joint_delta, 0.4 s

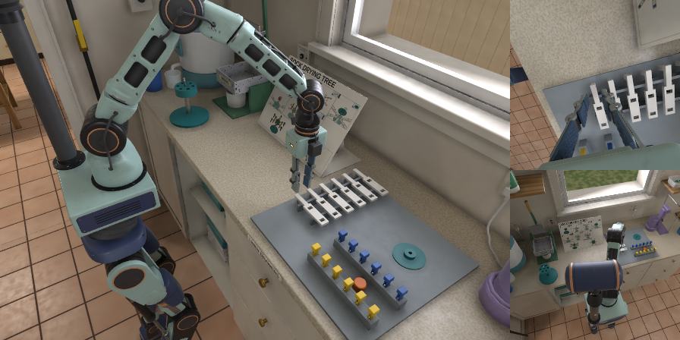R joints 19 35 -12 97 9 49 55, 486 -244 101, 0 0 -100, 100 0 0, 30. Torso joints 430. Base. Camera -38 -853 793, 40 67 -63, 86 -52 0

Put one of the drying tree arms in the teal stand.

R505520504509506471493500
